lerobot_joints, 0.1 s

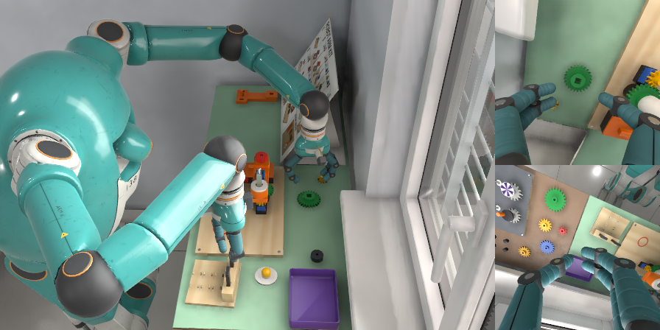R joints 83 85 -49 124 101 -96 -53, 397 -271 263, 0 0 -100, -40 92 0, 11, tips 0 -15 145, 12 13 146, -12 14 147. L joints 89 45 -74 76 -97 80 -115, 569 148 81, 0 0 -100, -97 -25 0, 60, tips 0 39 137, 12 -38 139, -12 -38 139. Torso joints 439. Base. Camera 494 -1020 1114, -6 76 -65, 100 6 -3
{"right_j1.pos": 83.3, "right_j2.pos": 85.1, "right_j3.pos": -48.9, "right_j4.pos": 123.7, "right_j5.pos": 101.3, "right_j6.pos": -95.8, "right_j7.pos": -53.4, "right_grip.pos": 9, "right_thumb_x.pos": 0.0, "right_thumb_y.pos": -14.8, "right_thumb_z.pos": 145.2, "right_index_x.pos": 11.5, "right_index_y.pos": 13.4, "right_index_z.pos": 146.2, "right_middle_x.pos": -11.5, "right_middle_y.pos": 13.8, "right_middle_z.pos": 146.6, "left_j1.pos": 89.3, "left_j2.pos": 45.0, "left_j3.pos": -73.7, "left_j4.pos": 76.2, "left_j5.pos": -97.2, "left_j6.pos": 80.3, "left_j7.pos": -115.2, "left_grip.pos": 47, "left_thumb_x.pos": 0.0, "left_thumb_y.pos": 38.8, "left_thumb_z.pos": 137.3, "left_index_x.pos": 11.5, "left_index_y.pos": -38.1, "left_index_z.pos": 138.7, "left_middle_x.pos": -11.5, "left_middle_y.pos": -37.9, "left_middle_z.pos": 138.7, "t1.pos": 438.7, "forward.pos": 0.0, "left.pos": 0.0, "turn_left.pos": 0.0}

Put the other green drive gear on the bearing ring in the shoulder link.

{"right_j1.pos": 83.3, "right_j2.pos": 85.1, "right_j3.pos": -48.9, "right_j4.pos": 123.7, "right_j5.pos": 101.3, "right_j6.pos": -95.8, "right_j7.pos": -53.4, "right_grip.pos": 9, "right_thumb_x.pos": 0.0, "right_thumb_y.pos": -15.0, "right_thumb_z.pos": 145.1, "right_index_x.pos": 11.5, "right_index_y.pos": 13.6, "right_index_z.pos": 146.3, "right_middle_x.pos": -11.5, "right_middle_y.pos": 13.5, "right_middle_z.pos": 146.5, "left_j1.pos": 87.0, "left_j2.pos": 43.4, "left_j3.pos": -74.7, "left_j4.pos": 74.2, "left_j5.pos": -98.9, "left_j6.pos": 77.7, "left_j7.pos": -115.3, "left_grip.pos": 36, "left_thumb_x.pos": 0.0, "left_thumb_y.pos": 33.7, "left_thumb_z.pos": 130.7, "left_index_x.pos": 11.5, "left_index_y.pos": -28.0, "left_index_z.pos": 130.6, "left_middle_x.pos": -11.5, "left_middle_y.pos": -27.7, "left_middle_z.pos": 130.5, "t1.pos": 438.6, "forward.pos": -0.1, "left.pos": 0.0, "turn_left.pos": 0.0}
